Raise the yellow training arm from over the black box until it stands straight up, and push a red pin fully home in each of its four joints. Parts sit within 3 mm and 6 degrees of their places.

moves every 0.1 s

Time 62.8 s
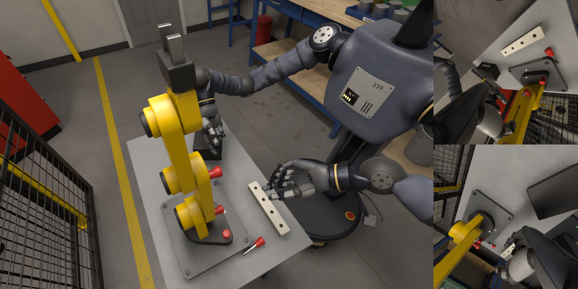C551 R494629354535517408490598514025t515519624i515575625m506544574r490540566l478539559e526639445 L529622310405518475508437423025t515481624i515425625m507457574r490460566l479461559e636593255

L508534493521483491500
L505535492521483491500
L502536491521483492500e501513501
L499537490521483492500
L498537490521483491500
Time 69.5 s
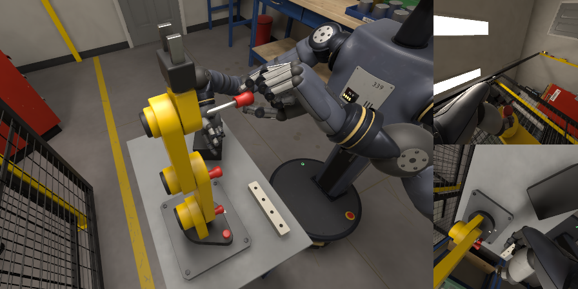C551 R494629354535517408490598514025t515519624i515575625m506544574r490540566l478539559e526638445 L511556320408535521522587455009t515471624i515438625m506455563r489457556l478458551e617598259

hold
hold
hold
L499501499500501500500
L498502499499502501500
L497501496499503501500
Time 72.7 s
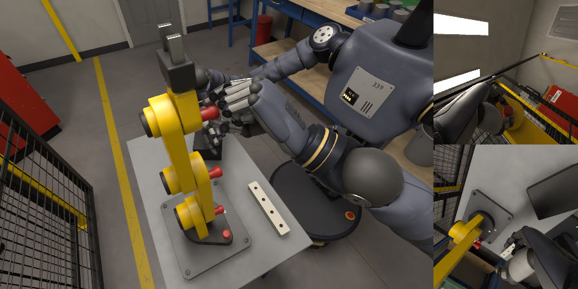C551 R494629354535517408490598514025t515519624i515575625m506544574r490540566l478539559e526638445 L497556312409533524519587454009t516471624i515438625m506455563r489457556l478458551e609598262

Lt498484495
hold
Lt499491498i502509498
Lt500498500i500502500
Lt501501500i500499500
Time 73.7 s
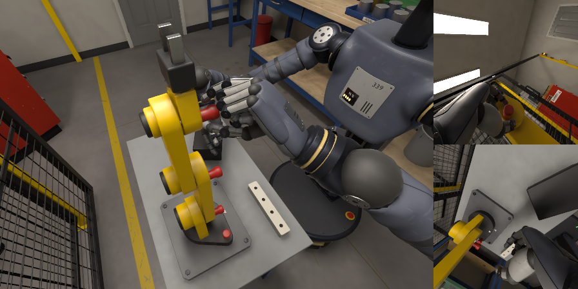C551 R494629354535517408490598514025t515519624i515575625m506544574r490540566l478539559e526638445 L497556312409533524519587454020t516478624i515430626m506455564r490459557l478459552e609598262

Lm500502508l501501503
Lm500501508r500500503l501501506
Lm500500505r500499504
Ll501501504
L505499499l500500502
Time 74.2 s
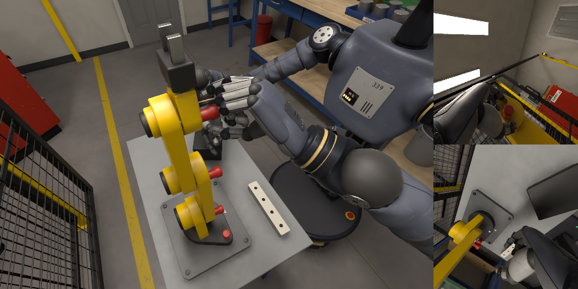C551 R494629354535517408490598514025t515519624i515575625m506544574r490540566l478539559e526638445 L497556312409533524519587454025t515481624i515425626m506457574r490459564l479461559e609598262

L516497496r500500502l500500501
L528495493
L539495491
L543496490
L541496490
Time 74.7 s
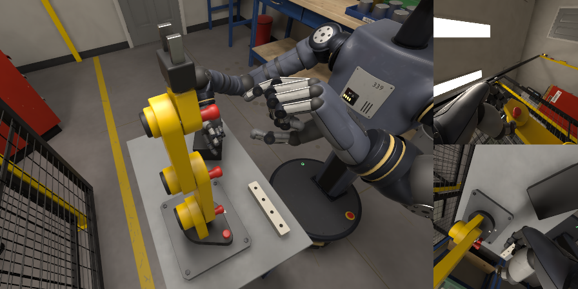C551 R494629354535517408490598514025t515519624i515575625m506544574r490540566l478539559e526638445 L515554307409533524519587454026t515481624i515425626m506457574r490459566l478461560e624597257

L535496492e535500494
L527496494
L519497496
L509499499
L502500500
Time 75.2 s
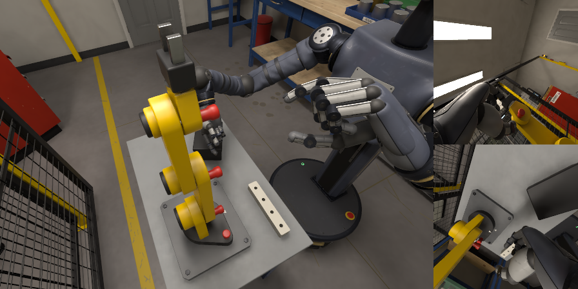C551 R494629354535517408490598514025t515519624i515575625m506544574r490540566l478539559e525639445 L526552304409533524519587454026t515481624i515425626m506457574r490459566l478461560e637597255

hold
hold
hold
hold
hold
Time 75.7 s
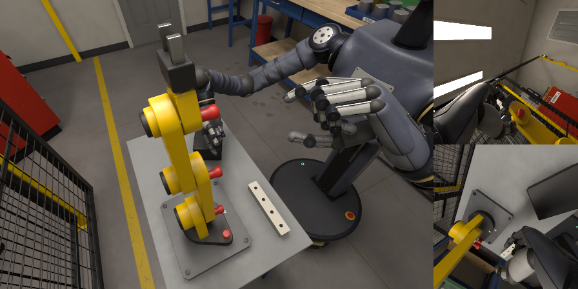C551 R494629354535517408490598514025t515519624i515575625m506544574r490540566l478539559e525639445 L526552304409533524519587454026t515481624i515425626m506457574r490459566l478461560e637597255

hold
hold
hold
hold
hold
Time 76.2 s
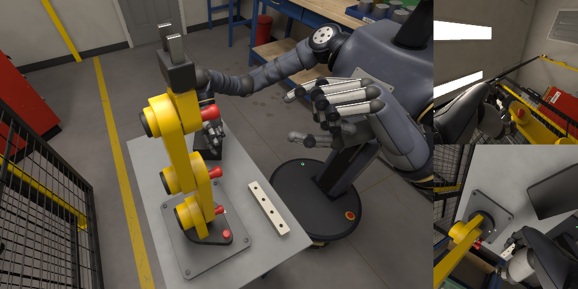C551 R494629354535517408490598514025t515519624i515575625m506544574r490540566l478539559e525639445 L526552304409533524519587454026t515481624i515425626m506457574r490459566l478461560e637597255

done
